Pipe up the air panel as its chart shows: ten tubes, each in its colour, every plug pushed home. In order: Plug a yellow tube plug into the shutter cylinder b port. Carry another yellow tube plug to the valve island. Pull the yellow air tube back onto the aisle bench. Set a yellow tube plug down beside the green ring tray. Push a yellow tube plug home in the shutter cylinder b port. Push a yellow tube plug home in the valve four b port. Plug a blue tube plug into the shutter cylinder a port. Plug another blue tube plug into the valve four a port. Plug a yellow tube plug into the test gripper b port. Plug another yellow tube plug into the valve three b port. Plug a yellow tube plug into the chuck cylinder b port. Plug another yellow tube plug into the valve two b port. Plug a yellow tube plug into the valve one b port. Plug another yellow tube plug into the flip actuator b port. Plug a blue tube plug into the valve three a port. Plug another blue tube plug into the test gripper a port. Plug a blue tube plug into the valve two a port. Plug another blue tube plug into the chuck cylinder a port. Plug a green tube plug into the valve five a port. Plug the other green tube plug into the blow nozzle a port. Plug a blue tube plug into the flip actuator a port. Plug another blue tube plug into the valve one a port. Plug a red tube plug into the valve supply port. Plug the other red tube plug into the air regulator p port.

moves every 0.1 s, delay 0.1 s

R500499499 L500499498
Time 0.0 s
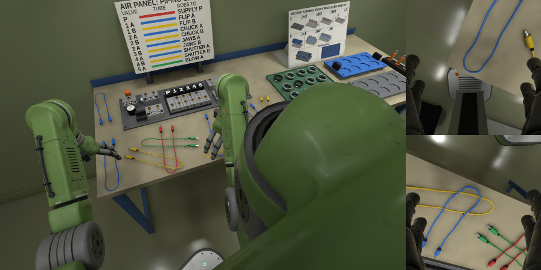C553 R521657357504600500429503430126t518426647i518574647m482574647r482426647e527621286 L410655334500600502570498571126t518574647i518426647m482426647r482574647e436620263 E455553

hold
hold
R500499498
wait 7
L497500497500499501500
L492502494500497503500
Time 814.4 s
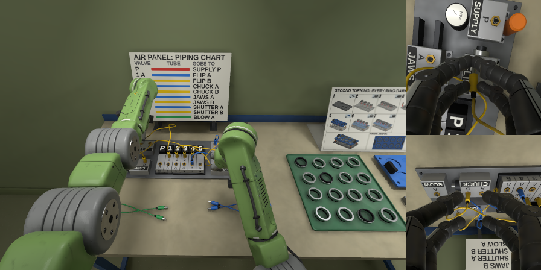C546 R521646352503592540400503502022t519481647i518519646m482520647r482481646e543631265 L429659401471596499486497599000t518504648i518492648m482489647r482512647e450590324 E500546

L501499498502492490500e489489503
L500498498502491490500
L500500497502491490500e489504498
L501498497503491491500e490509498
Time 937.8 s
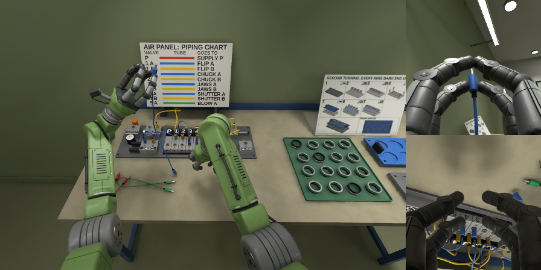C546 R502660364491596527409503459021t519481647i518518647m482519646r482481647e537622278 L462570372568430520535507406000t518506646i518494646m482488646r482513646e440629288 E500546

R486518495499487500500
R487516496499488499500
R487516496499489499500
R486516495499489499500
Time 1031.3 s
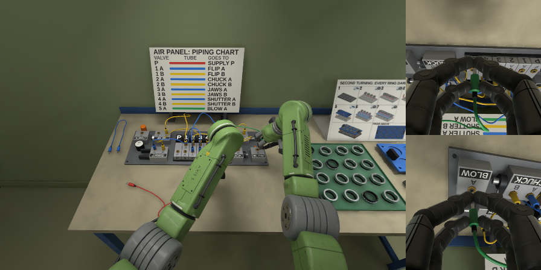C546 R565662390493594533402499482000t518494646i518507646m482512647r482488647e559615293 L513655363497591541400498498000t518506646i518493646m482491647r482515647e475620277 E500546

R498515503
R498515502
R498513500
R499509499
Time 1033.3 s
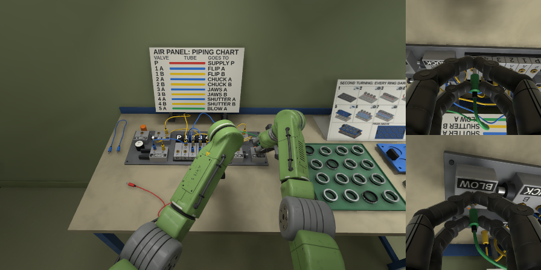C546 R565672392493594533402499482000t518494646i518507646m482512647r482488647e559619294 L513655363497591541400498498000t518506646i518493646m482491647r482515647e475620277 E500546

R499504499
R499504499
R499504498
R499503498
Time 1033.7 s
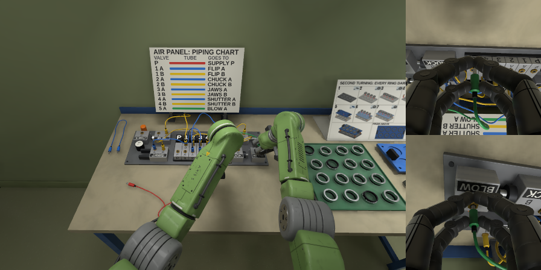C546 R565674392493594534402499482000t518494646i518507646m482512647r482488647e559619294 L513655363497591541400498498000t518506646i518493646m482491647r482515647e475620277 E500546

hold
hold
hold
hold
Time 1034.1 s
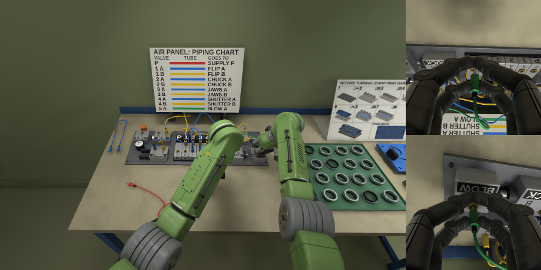C546 R565674392493594534402499482000t518494646i518507646m482512647r482488647e559619294 L513655363497591541400498498000t518506646i518493646m482491647r482515647e475620278 E500546

hold
R499500499t500503499
Rt500500499i500499499m500494498r500506498
Rt500494500i500505500m500500499r500500499
Rt500491501i500509501m500503500r500496500
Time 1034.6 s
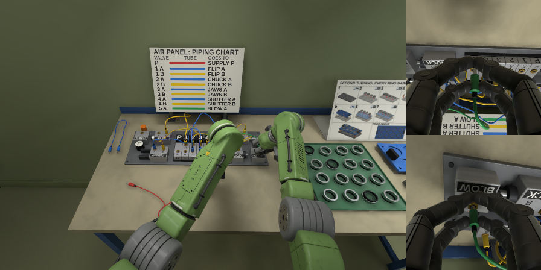C546 R565674392493594534402499482000t518494646i518507646m482512647r482488647e559619294 L513655363497591541400498498000t518506646i518493646m482491647r482515647e475620278 E500546

R499500498t500492501m500504499
Rr500496500
Rt500498500m500502500r500498500
hold
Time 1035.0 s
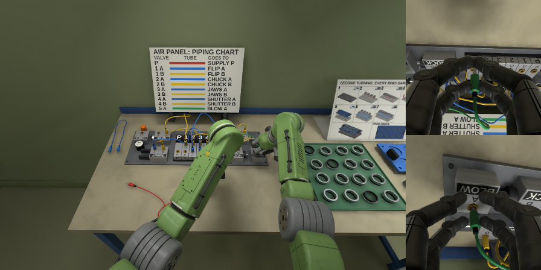C546 R565674392493594533402499482014t518485647i518515647m482516646r482484647e559619294 L513655363497591541400498498000t518506646i518493646m482491647r482515647e475620277 E500546

hold
Rm500499500
hold
hold
R499496500497500498500
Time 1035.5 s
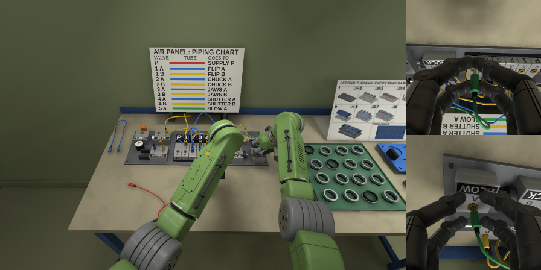C546 R565674392493594533402499482016t518484647i518516647m482516647r482484647e559619294 L513655363497591541400498498000t518506646i518493646m482491647r482515647e475620277 E500546

R499493500495500497500
R498491500493500497500
R498492499493501497500
R499490500493501497500
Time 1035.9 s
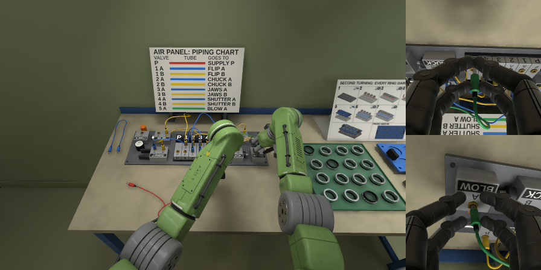C546 R565672392495596527402500482016t518484647i518516647m482516647r482484647e559616297 L513655363497591541400498498000t518506646i518493646m482491647r482515647e475620277 E500546

R498492499493500497500
R498494499496500498500
hold
hold
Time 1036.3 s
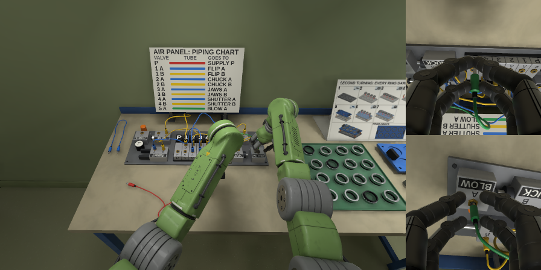C546 R565670392499598519401503483016t518484647i518516647m482516647r482484647e558611302 L513655363497591541400498498000t518506646i518493646m482491647r482515647e475620277 E500546

R499498500
R499498502
hold
hold
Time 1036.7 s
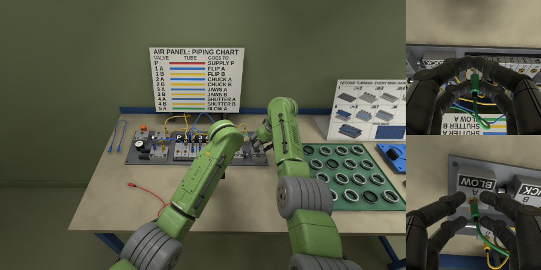C546 R565669392499598519401503483016t518484647i518516647m482516647r482484647e558610303 L513655363497591541400498498000t518506646i518493646m482491647r482515647e475620277 E500546

R499499499
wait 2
Rt500503500i500497500m500497500r500504500
Rt500505500i500495500m500495500r500506500
Rt500505500i500495500m500495500r500506500
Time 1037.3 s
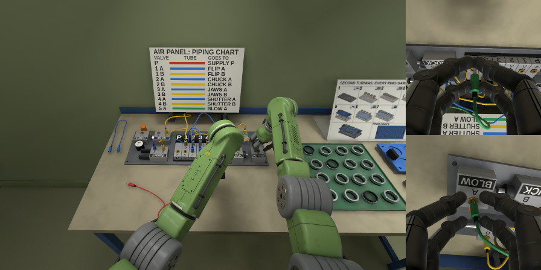C546 R565669392499598519401503483013t518486647i518514647m482515647r482485647e558610303 L513655363497591541400498498000t518506646i518493646m482491647r482515647e475620277 E500546

Rt500505500i500495500m500495500r500506500
Rt500505500i500495500m500494500r500506500
Rt500505500i500495500m500497500r500506500
Rt500501500i500499500m500497499r500503499
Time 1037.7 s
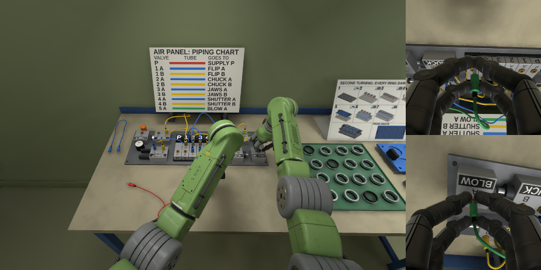C546 R565669392499598519401503483000t518492647i518508647m482511648r482491648e558610303 L513655363497591541400498498000t518506646i518493646m482491647r482515647e475620277 E500546

R499502498t500505497i500490495m500488494r500512494
R499504498t500514491i500478487m500475486r500525485
R499505498t500523486i500467478m500463477r500536476
R499506497t500524485i500466476m500462475r500538474
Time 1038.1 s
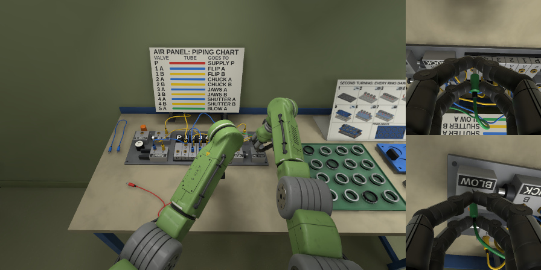C546 R565670393499598519401503483000t518495645i518505645m482509646r482493646e558610303 L513655363497591541400498498000t518506646i518493646m482491647r482515647e475620277 E500546

R499507497t500523486
R499508497i500467477
R498509497
R498510497
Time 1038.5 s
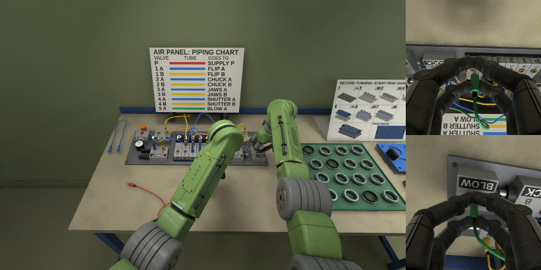C546 R565671393499598520401503483000t518495645i518505645m482509646r482493646e558611303 L513655363497591541400498498000t518506646i518493646m482491647r482515647e475620278 E500546

R498512497498500500500
R499514496 L499500500
R498513497
R498514496
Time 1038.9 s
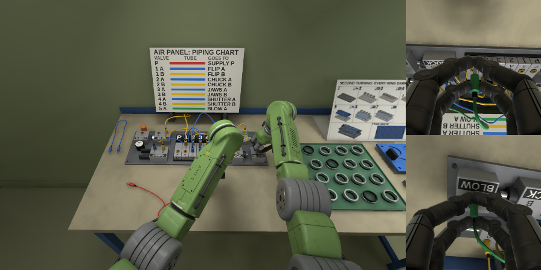C546 R565672393500598521401503483000t518495645i518505645m482509646r482493646e558612303 L513655363497591542400498498000t518506646i518493646m482491647r482515647e475620278 E500546

hold
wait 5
R498512497
R498510497
R498508497
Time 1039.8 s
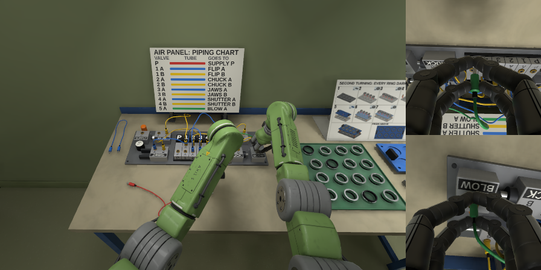C545 R565672394500598521401503484000t518495645i518505645m482509646r482493646e558612303 L513655364497591542400498498000t518506646i518493646m482491647r482515647e475620279 E500546

R498506497
R498504498
R498502498
R498500498
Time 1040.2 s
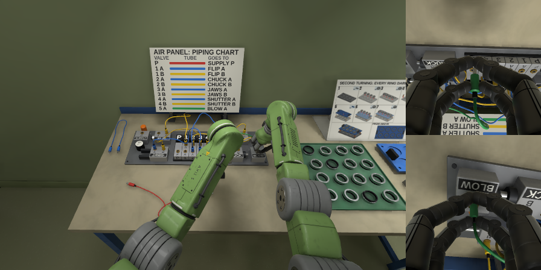C546 R565672393500598520401503483000t518495645i518505645m482509646r482493646e558612303 L513655363497591541400498498000t518506646i518493646m482491647r482515647e475620278 E500546

R498498498
R498497498
R498495499
R498495499
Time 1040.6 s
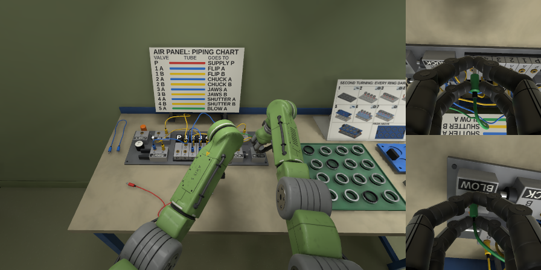C546 R565672392500598519401503483000t518495645i518505645m482508646r482492647e558611302 L513655363497591541400498498000t518506646i518493646m482491647r482515647e475620277 E500546

hold
hold
R498497499
hold
Rt500515491i500476485m500473483r500528482
